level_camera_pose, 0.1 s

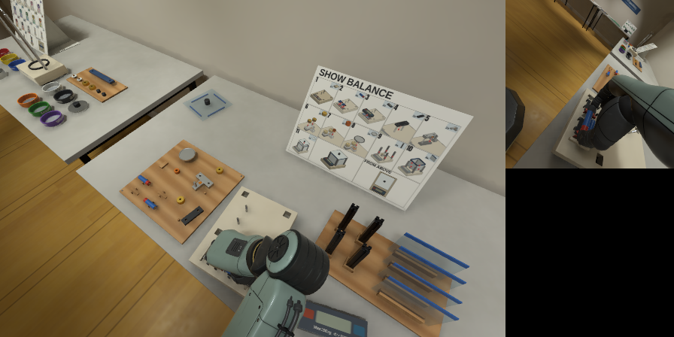R -63 584 148, 0 100 0, -86 0 50, 29, tips 19 23 149, 19 87 150, 8 54 76, -14 51 67. Base. Camera 661, -2 79 61, 100 3 0
R484646287500600500414500550029t500500500i500500500m500500500r500500500 B500500500

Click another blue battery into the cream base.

R484647287500600499414501550014t501509498i501492498m500499501
